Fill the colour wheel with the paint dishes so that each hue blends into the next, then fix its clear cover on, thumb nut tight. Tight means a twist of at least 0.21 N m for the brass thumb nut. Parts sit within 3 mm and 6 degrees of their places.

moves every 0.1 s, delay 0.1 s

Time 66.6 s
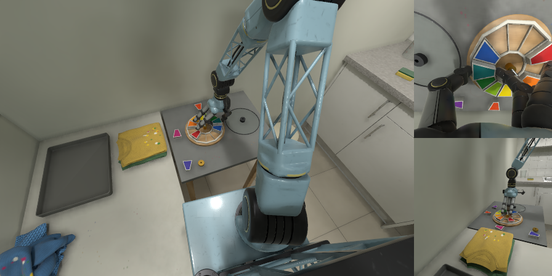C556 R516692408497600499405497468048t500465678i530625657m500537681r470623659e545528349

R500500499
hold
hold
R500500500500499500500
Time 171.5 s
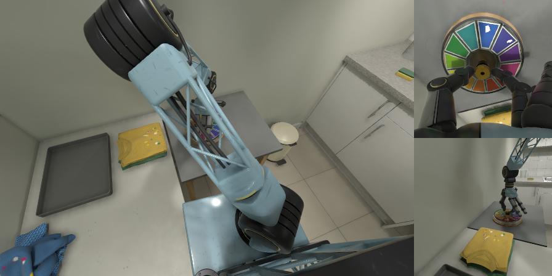C556 R498687402500600501500501400037t500469676i530625657m500529678r470623658e475535324

R500500500500469500500
R500500501500470500500
R500499501500470500500
R500499500500470500500
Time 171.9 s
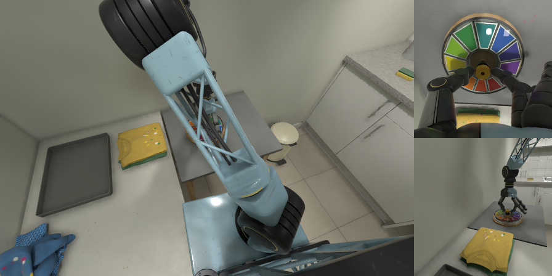C556 R498687402500600501546501411037t500469676i530625657m500529678r470623658e482531326

R500500500500470500500
R500500499500470500500
R499500499500470500500
R500499500500470500500
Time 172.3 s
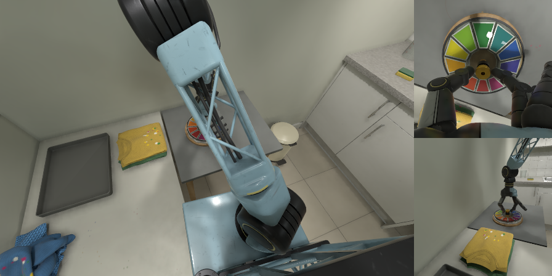C556 R498687402500600501581501441037t500469676i530625657m500529678r470623658e488528328

R500500500500471500500
R500500500500471500500
R500500500500470500500
R500499500500470501500
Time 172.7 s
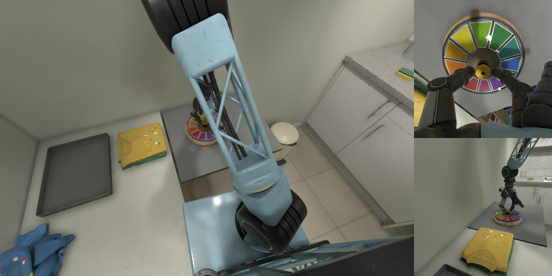C556 R498687402500600500599500484037t500469676i530625657m500529678r470623658e495526330

R501500500500470501500
R501500499500470500500
R500500499500470500500
R500499500500470500500
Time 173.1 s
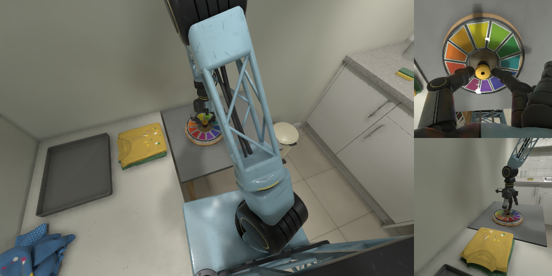C556 R498687402499600500595500530037t500469676i530625657m500529678r470623658e501525332

R500499501500471500500
R500500501500471500500
R500500500500471500500
R501500500500471500500
